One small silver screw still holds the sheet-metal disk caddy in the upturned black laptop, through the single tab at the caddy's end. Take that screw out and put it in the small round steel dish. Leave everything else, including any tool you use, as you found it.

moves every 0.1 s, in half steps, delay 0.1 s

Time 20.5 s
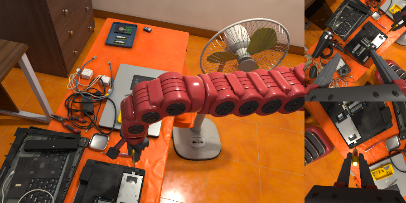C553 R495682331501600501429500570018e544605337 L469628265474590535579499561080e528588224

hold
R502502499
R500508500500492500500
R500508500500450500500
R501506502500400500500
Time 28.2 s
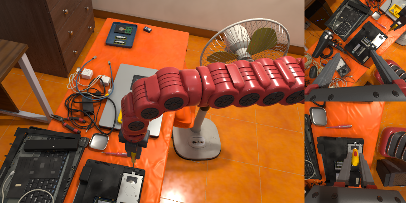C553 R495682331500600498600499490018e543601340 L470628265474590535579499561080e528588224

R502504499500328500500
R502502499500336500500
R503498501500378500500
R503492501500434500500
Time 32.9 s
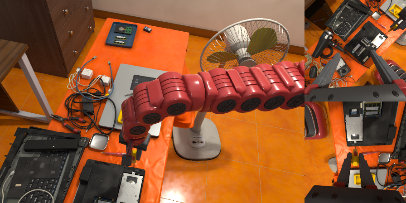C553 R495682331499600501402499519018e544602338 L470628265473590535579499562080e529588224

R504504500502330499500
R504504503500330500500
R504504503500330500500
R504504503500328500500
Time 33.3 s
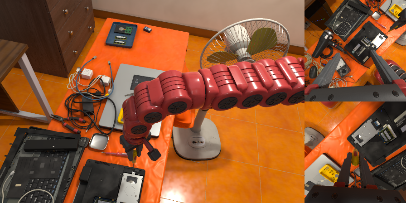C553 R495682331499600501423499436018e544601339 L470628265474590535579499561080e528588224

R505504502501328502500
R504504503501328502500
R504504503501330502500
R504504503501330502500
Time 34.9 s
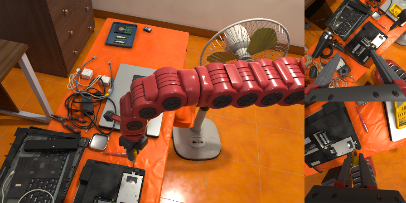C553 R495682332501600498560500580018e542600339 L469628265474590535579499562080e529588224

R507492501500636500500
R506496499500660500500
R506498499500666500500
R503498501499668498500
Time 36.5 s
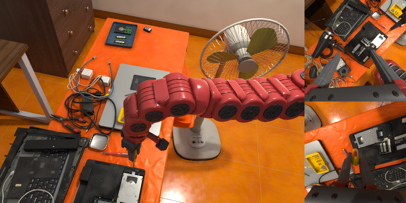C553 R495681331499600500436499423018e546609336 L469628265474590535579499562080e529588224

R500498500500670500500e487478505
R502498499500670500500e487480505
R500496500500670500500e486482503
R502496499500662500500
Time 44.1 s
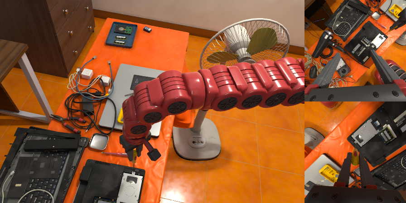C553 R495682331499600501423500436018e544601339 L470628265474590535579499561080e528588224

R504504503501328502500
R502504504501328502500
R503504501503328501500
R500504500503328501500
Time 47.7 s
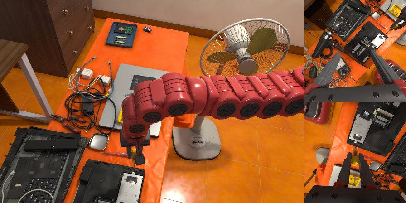C553 R495681331500600501400500501018e544607337 L470628265474590535579499561080e529588224

R502498499500622500500e489496501
hold
R503498501500532500500
hold
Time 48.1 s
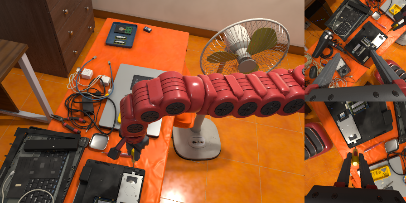C553 R495681331501600501426500567018e543606337 L469628265474590535579499561080e528588224

hold
hold
R504504500
R503508496502492499500
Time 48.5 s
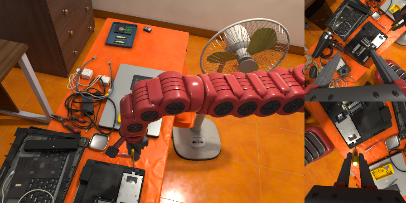C553 R495681331501600501429500570018e543606337 L469628265474590535579499561080e528588224

R503508496502450499500
R505504497501402502500
R504504498500360500500
R504502503497340499500
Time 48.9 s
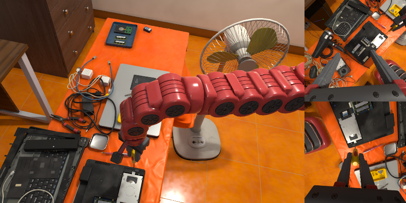C553 R495682330500600502413499549018e543605336 L470628265473590535579499561080e528588224

R504504503499332498500
R503504501499330498500
R504504503499328498500
R505504502500328500500
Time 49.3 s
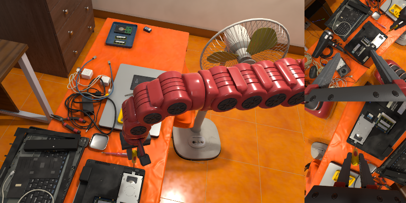C553 R495682331499600502406500465018e544601338 L470628265474590535579499561080e528588224

R505504502500328500500
R505504502500330500500
R504504503500330500500
R504504503500330500500
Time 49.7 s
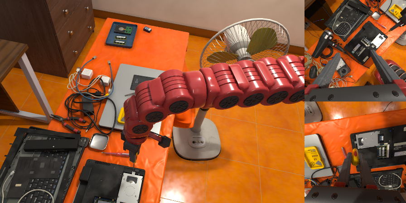C553 R495682331498600501459500409018e544600339 L470628265474590535579499561080e528588224

R503504501502328499500
R502504499502328499500
R500504500502328499500
R501504502500328500500
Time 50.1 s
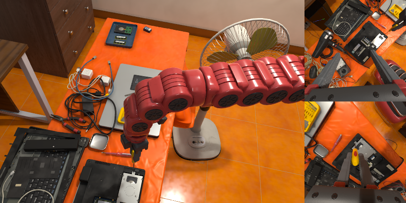C553 R495682331498600499555500417018e544600340 L470628265474590535579499561080e528588224

R501504502500328500500
R502504499500328500500
R500504500500330500500
R500504500500330500500
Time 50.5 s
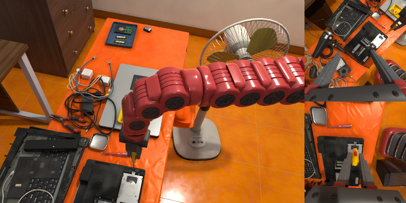C553 R495682331500600498600500491018e543600340 L470628265474590535579499561080e528588224

R502504499500330500500
R502502499500336500500
R505496497501378502500
R502490499500434500500
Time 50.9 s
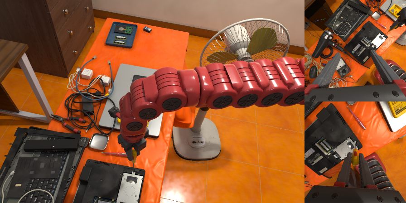C553 R495682331502600499571500571018e542600339 L470628265474590535579499561080e528588224

R503490501500518500500
R506490503498588501500
R504494500500636500500
R503496501500660500500
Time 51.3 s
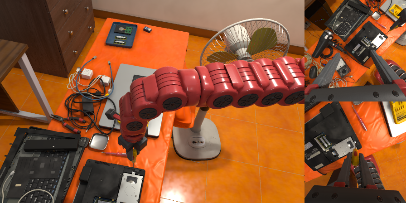C553 R495681331501600499575500567018e542600339 L469628265474590535579499561080e528588224

R504496500500666500500
R503498501500670500500
R503498501500670500500
R504498498500670500500
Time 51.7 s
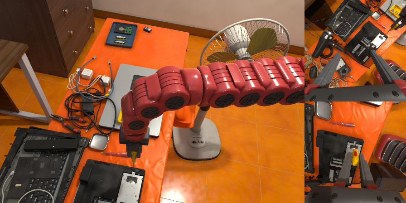C553 R495681331500600499599500486018e543600340 L469628265474590535579499562080e528588224

R504496500500670500500e508518498 Le496500502
R504496500500670500500
R505496497501670502500
R504498498500670500500
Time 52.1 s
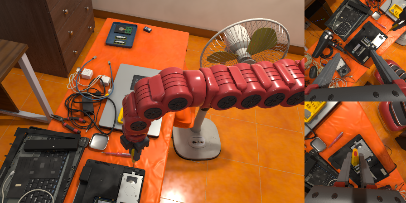C553 R495681331499600499551500414018e544602340 L470628265474590535579499561080e528588224

R504500498500670500500
R501498497500670500500
R502498499500670500500
R502500499500672500500e496526480
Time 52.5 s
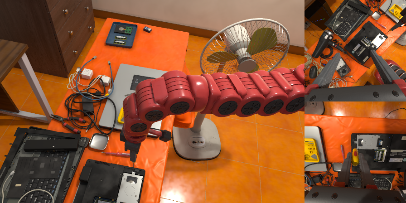C553 R495681331499600501465500406018e545606338 L470628265474590535579499561080e528588224

R504500500500672500500e492504493
R504500503500672500500e489484506
R500498500500670500500e487478505
R502498499501670502500e485480506
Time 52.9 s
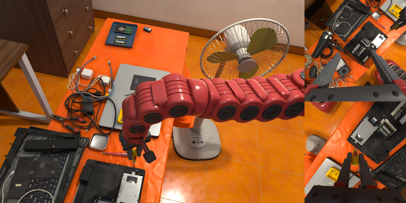C553 R495681331500600502405500469018e545608336 L469628265474590535579499561080e528588224

R498496501500670500500e484478504
R500496500500662500500
R502496499500622500500
hold
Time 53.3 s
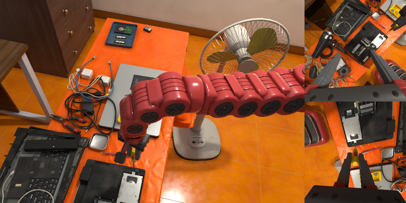C553 R495681331501600501415500553018e543605337 L469628265474590535579499562080e528588224

R503498501
hold
hold
R503498501
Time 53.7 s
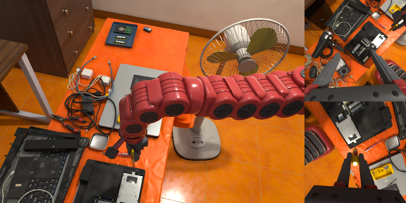C553 R495681331502600501428500570018e543607336 L470628265474590535579499561080e528588224

hold
R503504501
R503510501500494500500
R502510499500452500500
R505506497501404502500
R507504496501362502500
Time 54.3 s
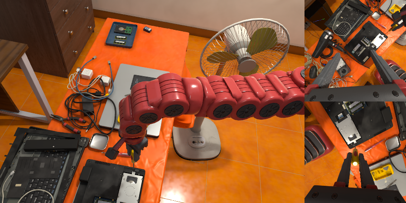C553 R495682331502600501426500567018e543607336 L470628265474590535579499561080e528588224

R506504503498342501500
R504504503498334496500
R502504504498334496500
R503504501501332497500
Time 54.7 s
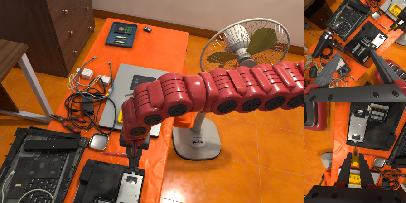C553 R495682331499600502400499498018e544602338 L470628265474590535579499562080e528588224

R506504503500332500500
R504504503500332500500
R504504503500332500500
R503504501502332499500
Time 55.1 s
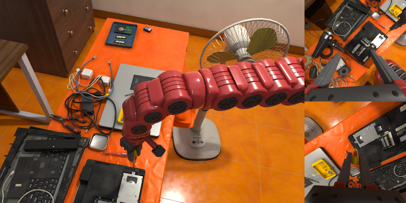C553 R495682331498600501437500422018e544601339 L470628265474590535579499561080e528588224

R504504503501332502500
R504504503501332502500
R504504503501332502500
R504504503501330502500
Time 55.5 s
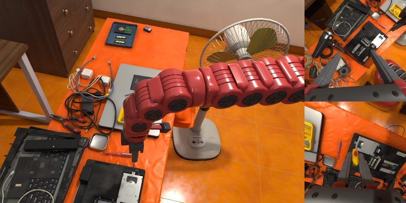C553 R495682331498600499520500402018e544600340 L470628265474590535579499561080e528588224

R499504503500330500500
R499504498502330499500
R499504498502332499500
R502504499501332502500
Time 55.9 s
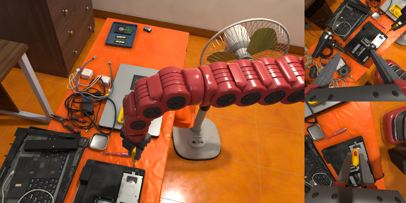C553 R495682332500600498589499454018e543601340 L470628265474590535579499561080e528588224

R503504501499332503500
R501504502498332501500
R502504499500340500500
R502500499500380500500
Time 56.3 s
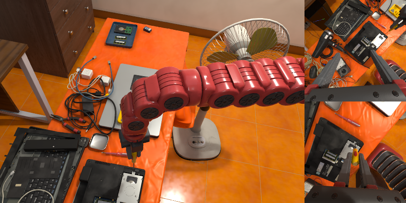C553 R495682331501600498592500539018e542600340 L470628265473590535579499561080e528588224

R502496499
R503492501
R503488501
R504484500
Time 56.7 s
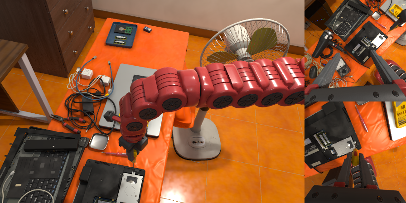C553 R495682331502600499561500579018e542600339 L469628265474590535579499561080e528588224

R504480500
R503478501
R503478501
hold
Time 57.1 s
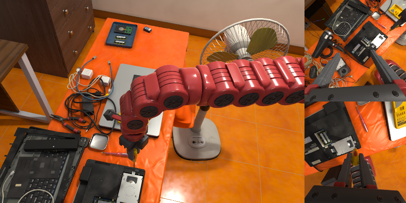C553 R495680331502600499560500580018e542599339 L470628265474590535579499562080e528588224

R502490499
R502494499
hold
hold
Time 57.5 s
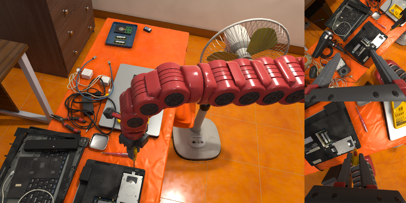C553 R495678331502600499560500580018e542598339 L470628265474590535579499561080e528588224

hold
R498486501502498499500
R489474504504498498500
R474462514508496502500
R459456529512496509500
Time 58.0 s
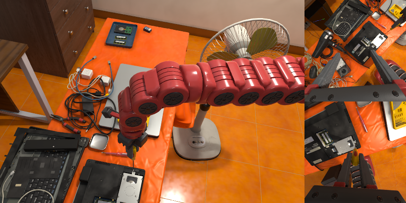C553 R494676332502600500560499580018e542598339 L470628265474590535579499561080e528588224

R444462551518494520500e485476494
R427472567524494528500e495496498 Le496496500
R419494578527492533500e493512499 Le499498498
R414516581528492535500
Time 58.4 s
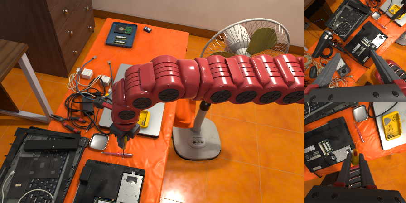C553 R485671339493599508558497582018e539594338 L469628265474590535579499561080e528588224

R421540577527490533500
R431554569523490531500
R451564552521488525500
R466562539518486520500
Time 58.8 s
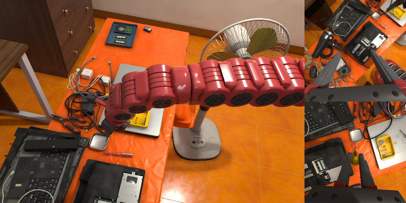C553 R473677351478595521554495584018e537597338 L469628265474590535579499562080e529588224

R483556518516486512500
R493542508511488508500
R501528502
R502514499504496503500
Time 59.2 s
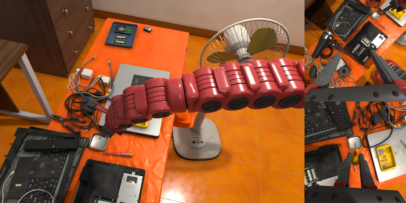C553 R470686354470592526549491587018e536602337 L469628265474590535579499562080e529588224

hold
hold
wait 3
R503506501
R503514501
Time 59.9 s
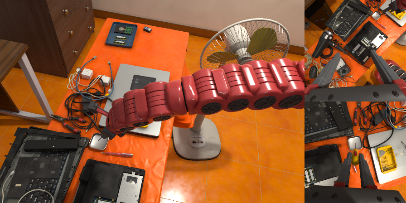C553 R469687354469591527548491587018e536603336 L469628265474590535579499561080e529588224

R503518501
R503516501
hold
R504506498
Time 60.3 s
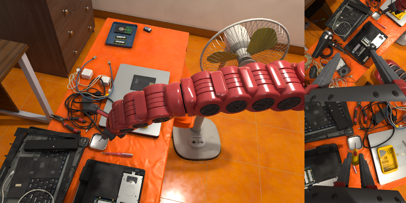C553 R469690354469591527548491587018e536605336 L469628265474590535579499561080e529588224

R504502495
R508498493
R509488491
R511478492
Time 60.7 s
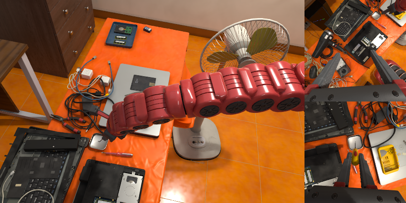C553 R470691354469591527548491587018e536605336 L469628265474590535579499561080e529588224

R512462493
R513454495e512480505
R512462493e512490505
Re507502505
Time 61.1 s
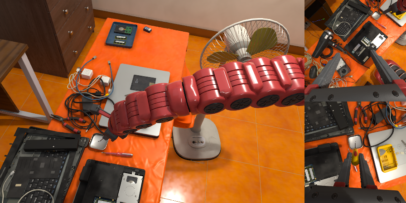C553 R471687353469591527548491587018e537600336 L469628265474590535579499561080e529588224

hold
hold
R502496499
hold
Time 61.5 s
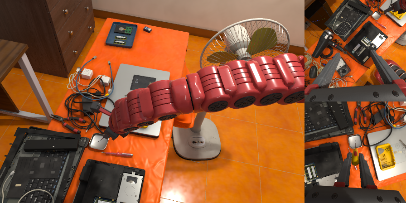C553 R472684352469591527548491587018e539600336 L469628265474590535579499562080e528588224

hold
hold
R502494499
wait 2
R485480490507510505500
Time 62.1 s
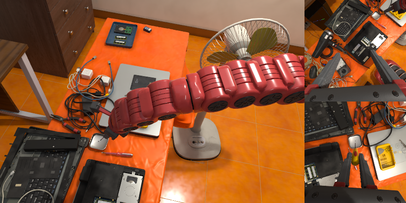C553 R472684352469591527548491587018e539600336 L469628265474590535579499561080e528588224

R472470479515522515500
R453464468519542531500e480526422 Le496498500
R447472465519556547500e488556411 Le496498500
R448490462515564560500e505596413 Le495498503
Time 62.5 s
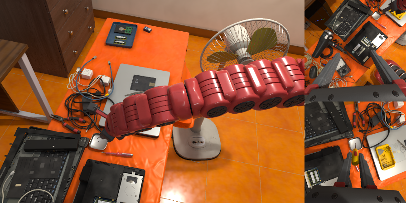C553 R468681350467588534556489582018e537600331 L470628265474590535579499562080e528588224

R460512465510564569500
R481532469505556577500e540644426
R494544472504548578500e560658426
R510546476502536574500e577664433
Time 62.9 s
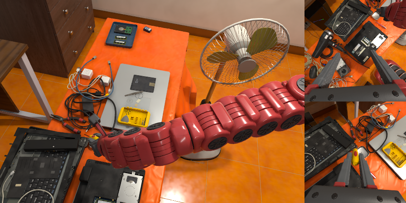C553 R461682345456573552580506559018e538615318 L469628265474590535579499561080e529588224

R523548479502524567500
R534550486505516563500
R545550491508506557500
R559554495513498554500
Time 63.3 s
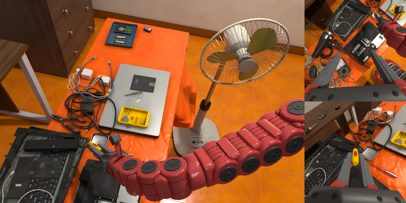C553 R462688341443557560582533546018e550639308 L469628265474590535579499561080e528588224

R572554499518490550500
R590558503526480547500
R606558511535468543500
R620554516543456533500
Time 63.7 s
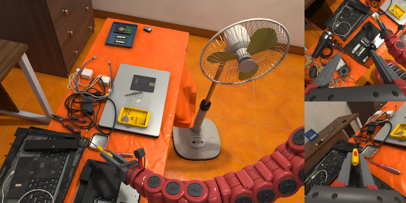C553 R471698340429534562568553550018e569664299 L469628265474590535579499561080e528588224

R627550524550446525500
R625540530557440512500
R618536536562438505500
R601530539569438497500
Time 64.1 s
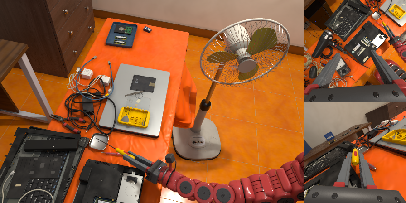C553 R490707344413509548546547575018e597685309 L470628265474590535579499561080e528588224

R581522540569442492500
R553514544564448492500
R532516542553458492500
R515526528536474494500
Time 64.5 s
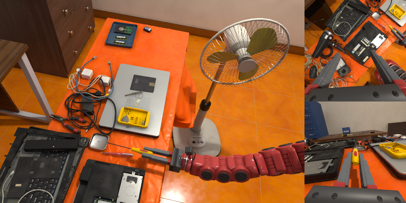C553 R504711350402501520519515597018e615687336 L470628265474590535579499561080e528588224

R504540516
R500546504
R502546499
R504538498499502498500
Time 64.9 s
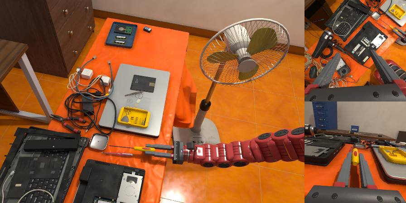C553 R505716353400500507507500600018e613685344 L470628265474590535579499561080e528588224

R504526498
R505516502
hold
hold
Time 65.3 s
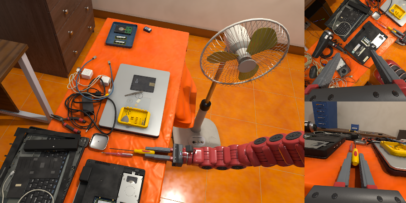C553 R505721353400501507507500600018e610687341 L470628265474590535579499561080e528588224

hold
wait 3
R501500502
hold
hold
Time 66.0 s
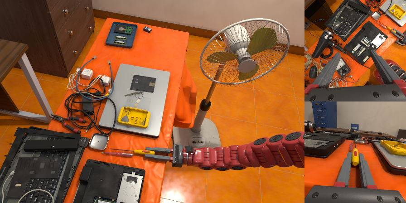C553 R505722353400501508508500600018e610687341 L470628265474590535579499561080e528588224

hold
hold
R503498501
R504500500501500502518
hold
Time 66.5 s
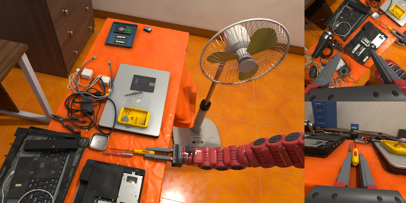C553 R505722353400501508508500600018e609687340 L470628265474590535579499561080e528588224

hold
hold
hold
hold
